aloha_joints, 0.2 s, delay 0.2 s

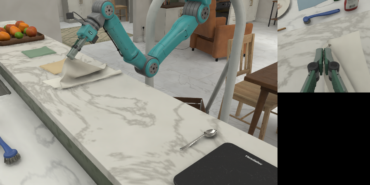R joints 43 53 94 5 -98 -165, 899 -539 1172, 59 -45 -66, -74 -63 -23, 2. Camera 1837 -178 1479, -89 -9 -44, -10 100 0
[0.756, 0.918, 1.641, 0.079, -1.715, -2.888, 0.02]

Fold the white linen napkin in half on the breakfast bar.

[0.919, 0.924, 1.515, 0.378, -1.574, -2.799, 0.02]
